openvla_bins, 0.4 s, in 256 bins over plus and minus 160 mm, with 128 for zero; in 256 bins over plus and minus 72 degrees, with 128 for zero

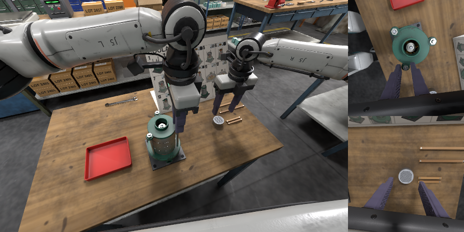R 208 -25 562, 0 63 77, 98 -16 13, 64. L 12 26 400, 0 64 77, -21 -75 62, 23. Base. Head -7 50. Camera 512, 0 -64 -77

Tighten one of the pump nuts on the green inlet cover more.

128 128 128 128 128 128 128 128 124 123 128 128 128 46 128 128 128 128 128
